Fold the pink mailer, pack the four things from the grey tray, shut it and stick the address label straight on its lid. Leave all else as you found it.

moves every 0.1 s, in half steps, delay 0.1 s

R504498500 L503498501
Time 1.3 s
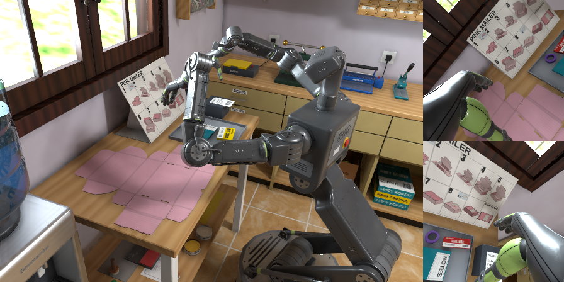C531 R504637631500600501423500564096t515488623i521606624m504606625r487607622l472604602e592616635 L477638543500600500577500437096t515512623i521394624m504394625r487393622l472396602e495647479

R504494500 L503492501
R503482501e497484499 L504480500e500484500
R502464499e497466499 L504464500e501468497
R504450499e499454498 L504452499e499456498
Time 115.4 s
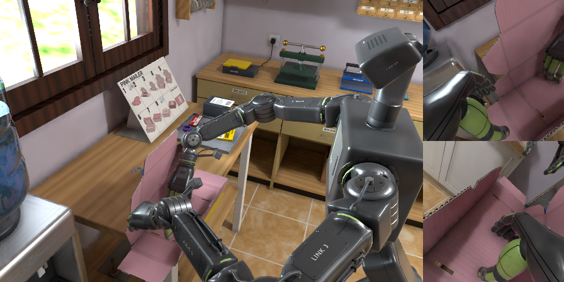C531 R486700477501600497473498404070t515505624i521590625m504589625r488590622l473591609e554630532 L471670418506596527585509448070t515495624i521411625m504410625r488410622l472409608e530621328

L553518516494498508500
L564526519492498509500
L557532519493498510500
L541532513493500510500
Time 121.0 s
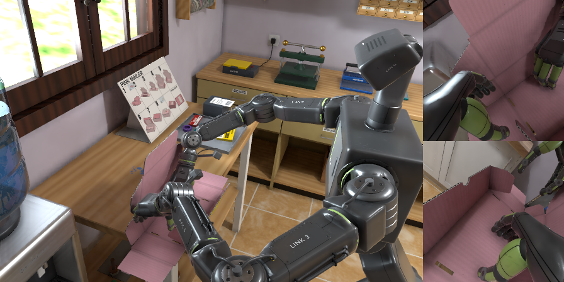C531 R486700477501600498472498404070t515504624i521590625m504589625r488590622l473591609e554630532 L471677433506598519584505446071t515496625i521411625m504410625r488410622l472409608e521625342

hold
L500498500t500497500i500504500m500505500r500505500l500505501
L490498486503496497500t500490500i500512500m500512500r500512500l500515501
Rm499504501 L474498468507492494500t500490500m500512500r500512500l500515501
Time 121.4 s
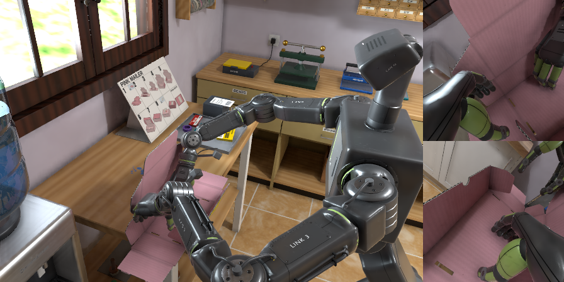C531 R486700477502600498472498404070t515504624i521590625m504589625r488590622l473591609e554630532 L470677433506598519584505446069t515495625i521412625m504412625r488411622l472410608e520625342

L456500450511486488500t500490500i500511500m500512500r500512500l500512500
L444502443514482483500t500490500i500512500m500512500r500512500l500511500e509494487
L441504448515480481500t500490500i500512500m500512500r500512500l500505500
L443504462515478481500t500489500i500506500m500505500r500505500l500505500
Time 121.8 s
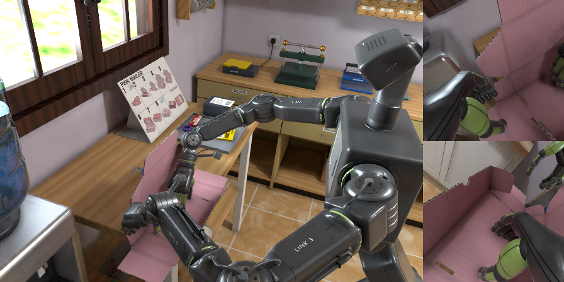C531 R486700477502600498472498404070t515505624i521590625m504589625r488590622l473591609e554630532 L462678424513595527589501455040t515483625i521427626m504428625r488428622l472428609e523625339

L451508481515478481500t500498499i500503499r500503500
L457508496516480483500t501488497i500508498m500505499
Rm500504501 L458518514510486491500t500496499i500502499m500501499
L461530530503494497500t501486497i500506499m500503499r500501500
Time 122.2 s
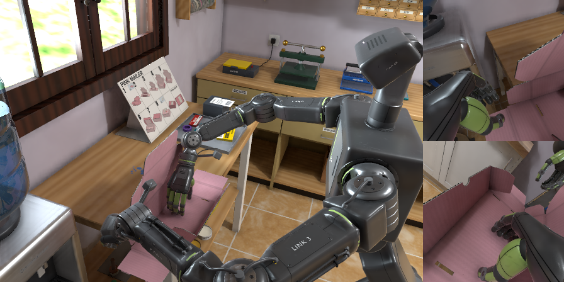C531 R486700477502600498472498404070t515504624i521590625m504589625r488590622l473591609e554629532 L451679419521589541595493469023t515473624i521436625m504435625r488434622l472433609e521627342

Rt500499501 L474538539t499502501i500497501m500499500
Rm500505502 L486540539t500497499i500501500m500502500
Rm500505501 L497536534t499506502i500496501m500499501
L506530527i500498501
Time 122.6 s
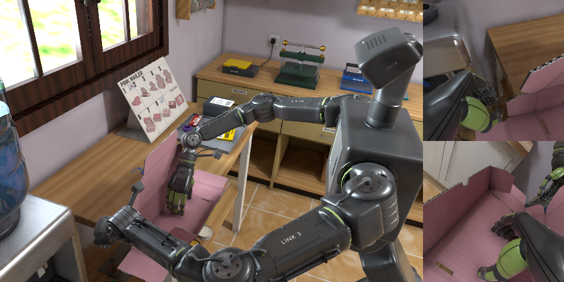C531 R486700477502600498472498404070t515505625i521590625m504589626r488590622l473591609e554629532 L444687426521588543595491471015t515467623i521438625m504436625r488435622l472433609e517631352

L512522526
Rt499499499 L514518525
L512512519
L510506514
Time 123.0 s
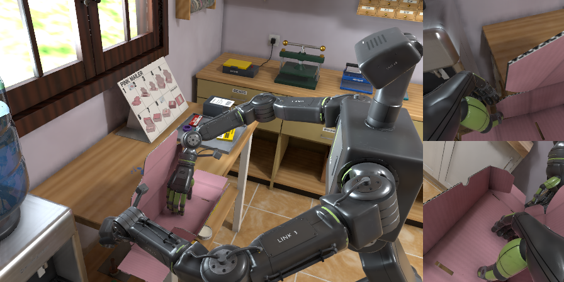C531 R486700477502600498472498404070t515505625i521590625m504589626r488590622l473591609e554629532 L446693432521588543595492471020t515470624i521436626m504436625r488435622l472433609e516634355

Rt499498500
hold
hold
L507496496e498492494
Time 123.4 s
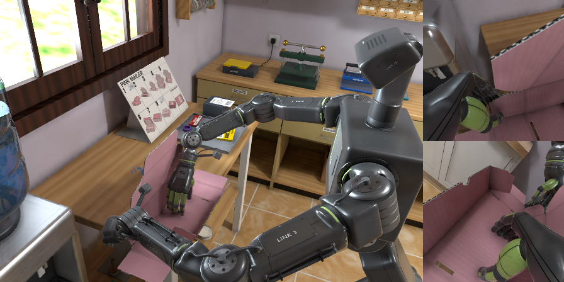C531 R486700477502600498472498404070t515505625i521590625m504589625r488590622l473591609e554629532 L447694434521588543595492471020t515470624i521436626m504436625r488435622l472433609e516635356

L514494492
L522490489499500502500
Rt499498499 L528486490499502504500
L533486492500504506500
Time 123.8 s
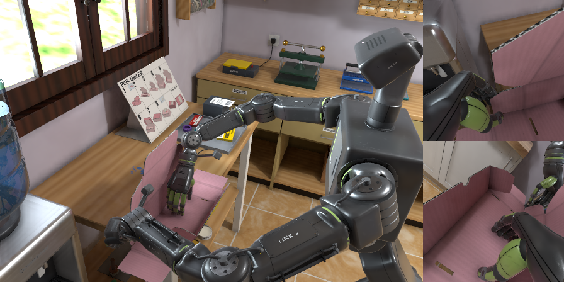C531 R486700477502600498472498404070t515504625i521590625m504589625r488590622l473591609e554629532 L450693432520588542595492471020t515470624i521436626m504436625r488435622l472433609e517633352

L536488496498504507500
L535490500498504509500
L535490505498504509500
L536492508496504507500i500502499
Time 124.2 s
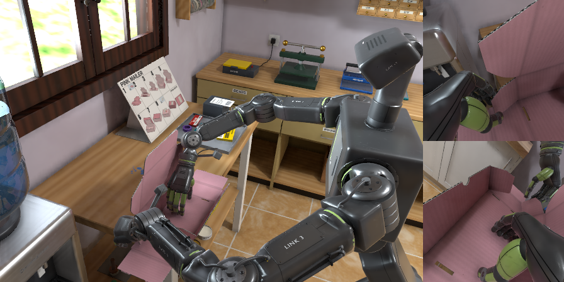C531 R486700477501600497472498404070t515504624i521590625m504589625r488590622l473591609e554630532 L456690431516590541595497469021t515470624i521434626m504436625r488435622l472433609e520632346

L535492513493504506500
Rt500499501 L532490516492504507500
L530490518489506505500i500502499
L526488526487506500500i500503499
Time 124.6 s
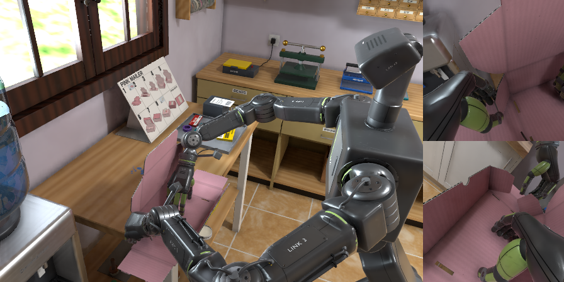C531 R486700477501600497472498404070t515504624i521590625m504589625r488590622l473591609e554630532 L463689433512592537594501466021t515470624i521435625m504436625r488435622l472433609e521631343

L520488532487506498500
L516490533490508503500i500502500e483490526
L514496533495510512500
L509498533499512519500
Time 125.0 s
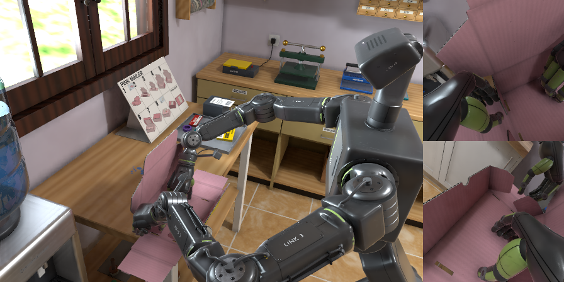C531 R486700477502600498472498404070t515504625i521590625m504589625r488590622l473591609e554629532 L467687438513595528592499462020t515470624i521437625m504436625r488435622l472433609e519630347

Rm499505501 L508502533503512524500
L505504532506510527500i500499500
L503506530508510529500
L498510528510510528500i500498501
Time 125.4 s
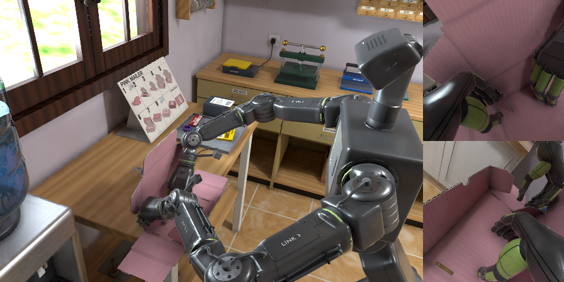C531 R486700477502600498472498404070t515504625i521590625m504589625r488590622l473591609e554629532 L468688445499596529588515455019t515470624i521438625m504436625r488435622l472433609e519633349

L495512526510508526500
Rt500498499m500505500 L493510521509506522500
L496506514506502515500i500499500
L498504509504500507500
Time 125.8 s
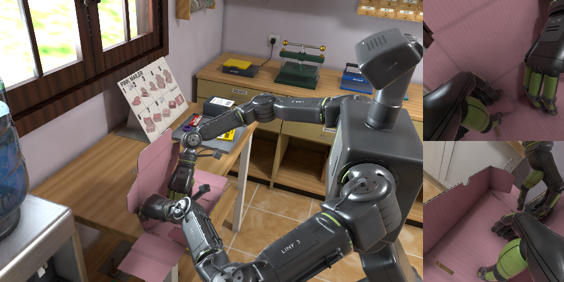C531 R486700477502600498472498404070t515505625i521590625m504590625r488590622l473591609e554630532 L467690451483592536580534451020t515470624i521436626m504436625r488435622l472433609e521641350

Rm500505501 Li501499500
hold
L500498500
Li500499500
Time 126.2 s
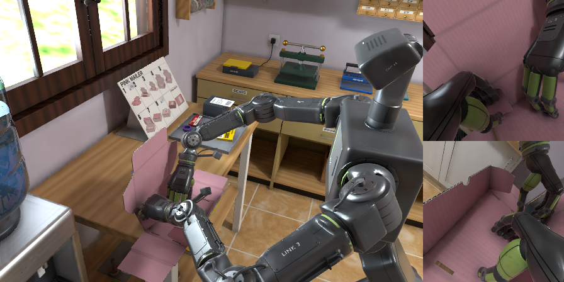C531 R486700477502600498472498404070t515504624i521590625m504590625r488590622l473591609e554630532 L466691452480590538579538452020t515470624i521436625m504436625r488435622l472433609e522644351

Rm500504501
Rt500498501
hold
L502498499t500506500i499493500m500494500r500494500l500494500
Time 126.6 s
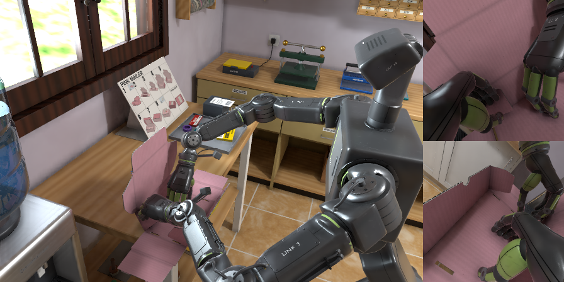C531 R486700477502600498472498404070t515504624i521590625m504590625r488590622l473591609e554630532 L466691452480590537579538452020t515470624i521436625m504436625r488435622l472433609e522643351

Rm500504501 L504496493496498495500t500515500i499481500m500486500r500486500l500486500
L507492488494498487500i499479500m500486500r500486500
L509488481492496479500i500483499l501492500
Rm500503501 L509486474490494472500i500491499m500497500e482448495
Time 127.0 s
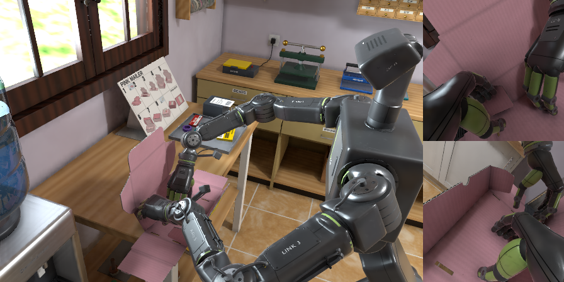C531 R486700477502600498472499404070t515504625i521590625m504590625r488590622l473591609e554629532 L467690449485593535582531452049t515484624i520418625m504422625r488422622l472420610e521641350

L504488472489492470500
L500490471491490469500i501500500
L496488466494488471500i500502500
L493480462495488474500i500504501
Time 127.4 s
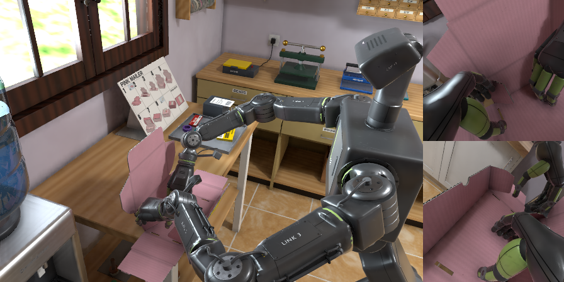C531 R486700477502600498472498404070t515504625i521590625m504590625r488590622l473591609e554629532 L468688443504596528590509456054t515485624i521413624m504421625r488420622l473419610e518632349

Rt499498499 L498470463499490482500i500506501
L503460466501492489500i500506501
L508454471
L514452475502498499500i500502500
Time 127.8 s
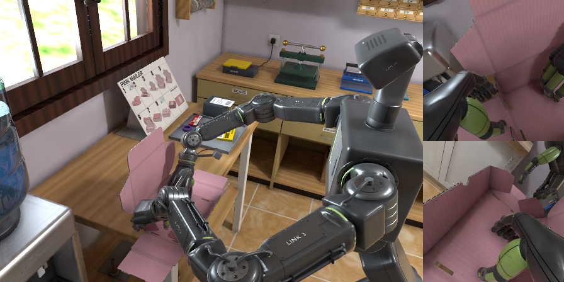C531 R486700477501600497472498404071t515504624i521590625m504590625r488590622l473591609e554629532 L468681435514595528593498463051t515486624i521419626m504421625r488420622l473419610e519626345

Rm500502501 L518460484502506508500
L524470489501512518500e515484473
L527476494499516525500
L530478495499518525500
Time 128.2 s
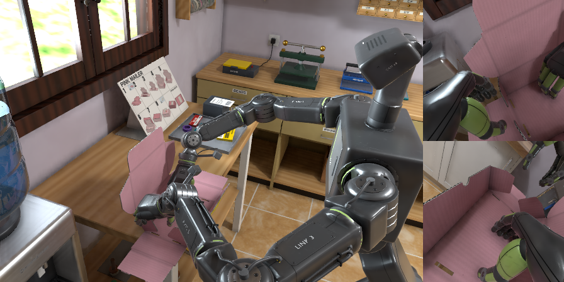C531 R486700477501600497472498404071t515504624i521590625m504590625r488590622l473591609e554630532 L472673431506596529590507458050t515486624i521421626m504421625r488420622l473419610e523622338

Rt499499501 L534484496499520525500
L534486496500520527500
L537488498500520527500
L538490501499518525500
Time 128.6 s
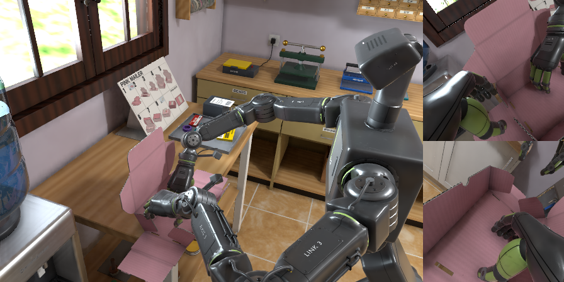C531 R486700477502600498472498404071t515504625i521590625m504589625r488590622l473591609e554630532 L478670430491596528580524445050t515486624i521421626m504421625r488420622l473419610e527622332

L533494505500514521500
Rt500500499 L524498505501510516500
L514500504500506508500
hold
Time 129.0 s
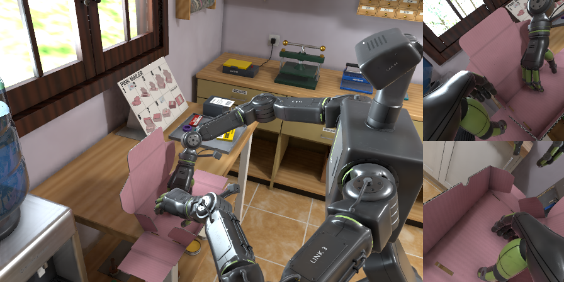C531 R486700477502600498472498404071t515504624i521590625m504590625r488590622l473591609e554630532 L484669430480593529571535438050t515486624i521421626m504421625r488420622l473419610e531624328

hold
hold
L495492489503498495500
Rt500500501 L486484475507496488500
L474480460511492480500
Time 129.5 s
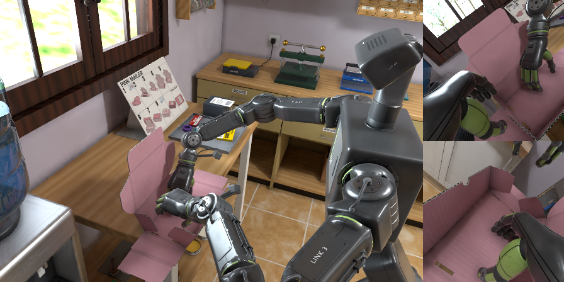C531 R486700477501600497472498404071t515504624i521590625m504590625r488590622l473591609e554630532 L484669430481594530571534438050t515486624i521421626m504421625r488420622l473419610e532623327

Rm500501501 L466480454511490474500
L459480458513488471500
L457480467515488473500
L453484474515490473500
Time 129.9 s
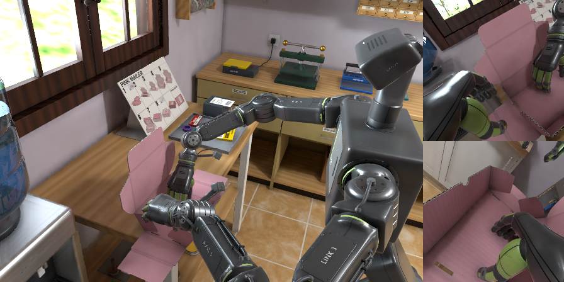C531 R486700477501600498472498404071t515504625i521590625m504590625r488590622l473591609e554630532 L477665421495593537580526446050t515486624i521421626m504421625r488420622l473419610e535618323

Rt499501500 L451484481515490473500
L450488492515488473500e478494519
L451494497513488473500
L451496504513488471500
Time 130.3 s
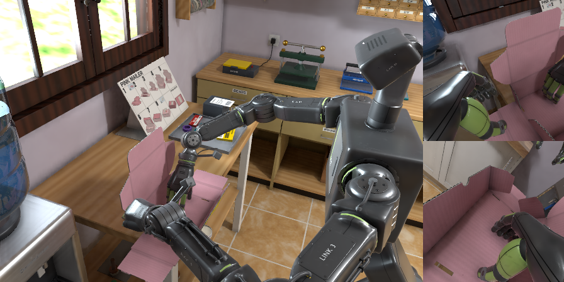C531 R486700477501600498472498404071t515504625i521590625m504589625r488590622l473591609e554630532 L467662417510587548588514455050t515486624i521421626m504421625r488420622l473419610e533616325

L451498512513490473500
L445502524510492483500
L436508537504496493500
L439510547501498498500
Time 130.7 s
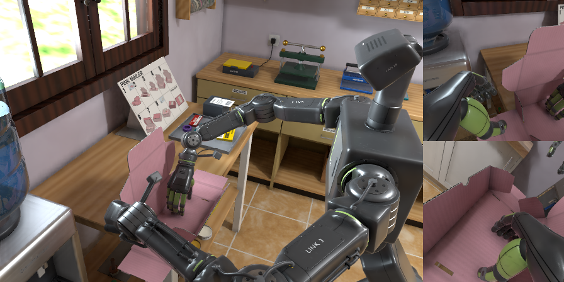C531 R486700477501600498472498404071t515504625i521590625m504590625r488590622l473591609e554630532 L456662419522579557593501463050t515486624i521421626m504421625r488420622l473419610e525619333

Rt500501500 L450514550
L478512546
L507512544e488498524
Rm500501501 L517510539
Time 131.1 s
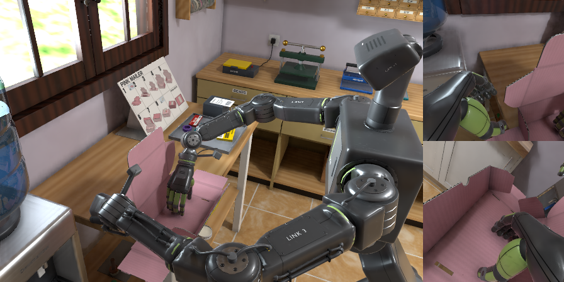C531 R486700477502600498472498404071t515504625i521590625m504590625r488590622l473591609e554630532 L445665429523579557593500463050t515486624i521421626m504421625r488420622l473419610e517622346

Rt499501500 L516506533
L517504516
L520496503
Rt499502500 L527494492
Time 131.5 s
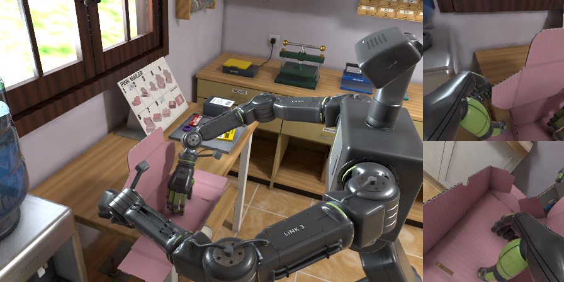C531 R486700477501600497472498404071t515504624i521590625m504590625r488590622l473591609e554629532 L449667435523579557593500463050t515486624i521421626m504421625r488420622l473419610e517621348

L532494489
Rm500500501 L533492486
L530490489
L522490491
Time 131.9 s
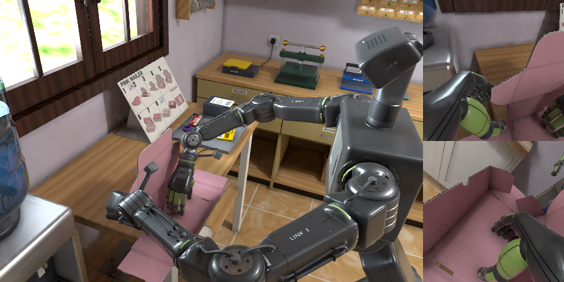C531 R486700477501600497472498404071t515504624i521590625m504590625r488590622l473591609e554629532 L455666433522579557593500463050t515486624i521421626m504421625r488420622l473419610e520620342

L510492491
L492490479
L476488467
L473490464
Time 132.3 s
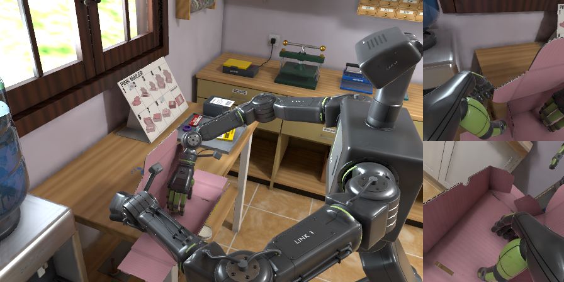C531 R486700477501600497472498404071t515504624i521590625m504590625r488590622l473591609e554629532 L456664430522579557593500463050t515486624i521420626m504421625r488420622l473419610e521619339

L477492471
hold
L498496499e497494503
hold
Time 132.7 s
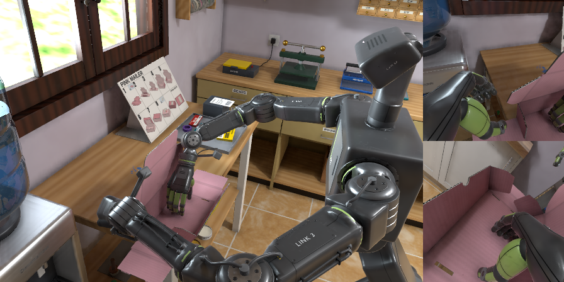C531 R486700477501600497472498404071t515504624i521590625m504590625r488590622l473591609e554629532 L451662424522579557593500463050t515486624i521420626m504421625r488420622l473419610e522620339

Rt500503500
L504500499
Rm500499500 L517498495498502507500
L533498491496504514500
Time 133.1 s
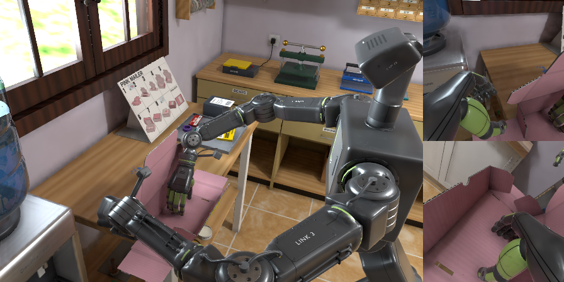C531 R486700477501600497472498404071t515504624i521590625m504590625r488590622l473591609e554629532 L451662424522579557593500463050t515486624i521420626m504421625r488420622l473419610e522619339

L552496487493508521500
L566498485493510525500
L572502490491510528500
Rm500499501 L571508494492510529500
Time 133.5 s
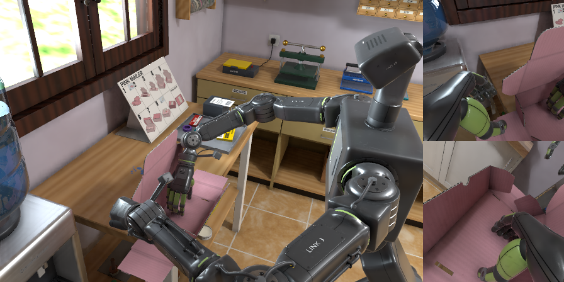C531 R486700477502600498472498404071t515504624i521590625m504590625r488590622l473591609e554629532 L461663420513584553590512458050t515486624i521420626m504421625r488420622l473419610e528617330

L567508501492510529500
L564510504491510528500
Rt499504501 L560510506489510528500
L559512508490510530500
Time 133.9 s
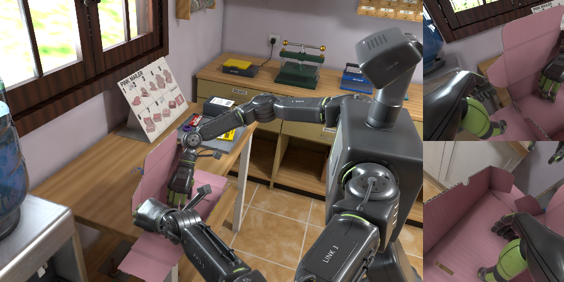C531 R486700477501600498472498404071t515504624i521590625m504590625r488590622l473591609e554629532 L475665419498588547583528451050t515486624i521420626m504421625r488420622l473419610e537617322

L556516515494510531500
L555520524498508530500
Rm500498501 L559526537499506532500
L560532547501504531500e503560512
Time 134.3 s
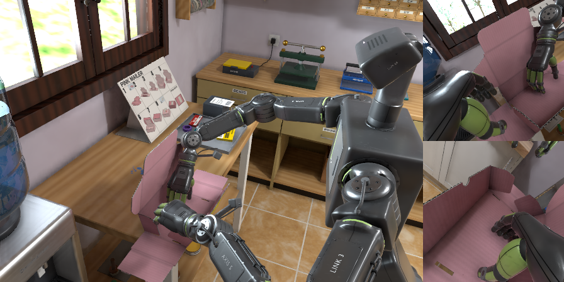C531 R486700477502600498472498404070t515504625i521590625m504590625r488590622l473591609e554629532 L486668422481588543571543444050t515486624i521420626m504421625r488420622l473419610e542622319

L554536551503504532500
Rt500504500 L546538549503504532500
L530540537501502525500
Rm501498501 L516544527500500515500
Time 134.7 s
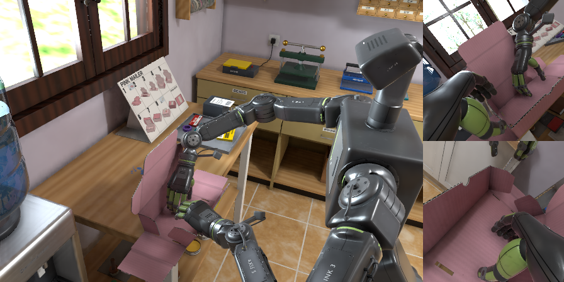C531 R486700477502600498472498404070t515504625i521590625m504590625r488590622l473591609e554630532 L497676432463581545558558443050t515486624i521420626m504421625r488420622l473419610e543637322

L508542519
L502538514
L496524509
L494508508
